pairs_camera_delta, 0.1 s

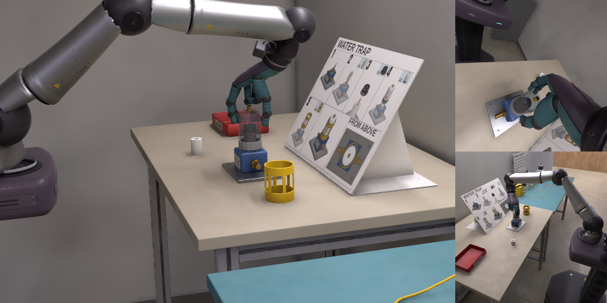R 50 -71 1668, 3 96 26, -81 -13 58, 61, tips 15 9 124, 24 84 126, 7 84 125, -10 40 66, -22 39 59. Base. Camera 494, -3 -96 -26

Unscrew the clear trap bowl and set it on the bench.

position x=+0 y=+0 z=-1 rotation rx=+0.4 ry=+11.7 rz=+3.2 grip=+1 thumb thumb_x=+0 thumb_y=+0 thumb_z=+0 index index_x=+0 index_y=+0 index_z=+0 middle middle_x=+0 middle_y=+0 middle_z=+0 ring ring_x=+0 ring_y=+0 ring_z=+0 little little_x=+0 little_y=+0 little_z=+0
